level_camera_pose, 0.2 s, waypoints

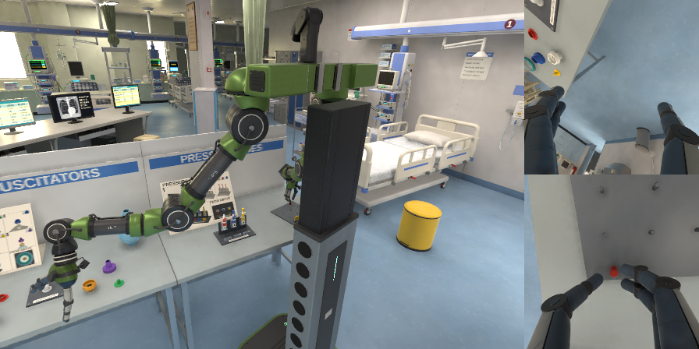R 216 907 1710, 0 100 0, -71 0 -70, 24, tips 0 -21 146, 12 20 147, -12 20 147. L -645 730 660, -45 88 -17, 82 34 -46, 126, tips 0 75 145, 12 -73 147, -12 -73 147. Base. Camera 1717, 1 39 92, 100 -2 0
R554727677500600500429500430024t500500500i500500500m500500500 L339683415455588483582534454126t500500500i500500500m500500500 B500500500

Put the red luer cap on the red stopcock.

R554731678500600500430500429016t500504500i500496499m500497500
